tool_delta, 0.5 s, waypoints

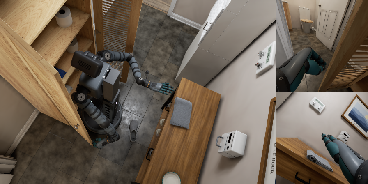R 418 1503 635, 72 64 -26, 61 -77 -21, 30, tips 56 104 74, 27 143 96, 4 153 102, -17 144 98, -40 123 85. L -142 1850 278, -66 67 33, 52 9 85, 0, tips 13 -40 124, 22 -49 125, 5 -50 125, -13 -51 122, -27 -53 109. Camera 2402, 12 92 38, 99 -13 0

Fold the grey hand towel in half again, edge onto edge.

R500500501500500500501t500501500i500499501l500499500 L498496500499497507500t501497498i500499500m499501500r500499500l499499500
